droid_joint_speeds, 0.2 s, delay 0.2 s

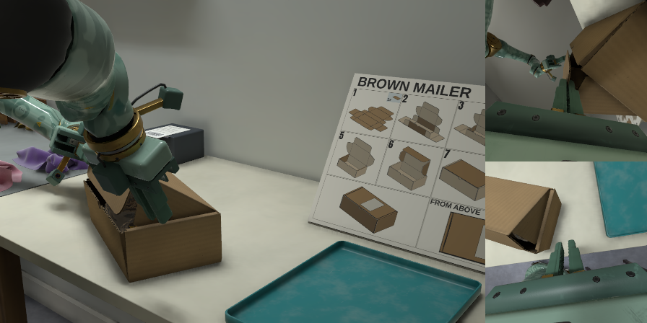R joints 121 61 -121 135 80 -63 75, 462 -203 915, 43 23 -87, 42 -91 -4, 10. L joints 72 56 -93 95 -16 62 -115, 457 119 906, -4 -100 1, 91 -4 -42, 2. Torso joints 256. Base. Camera 219 -890 1196, 46 84 -28, 88 -47 0

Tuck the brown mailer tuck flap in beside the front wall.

[0.00, 0.00, 0.00, 0.00, 0.00, 0.00, 0.00, 0.91, -0.07, -0.02, 0.06, -0.03, -0.06, 0.00, -0.22, 1.00, 0.000, 0.000, 0.000, 0.00]
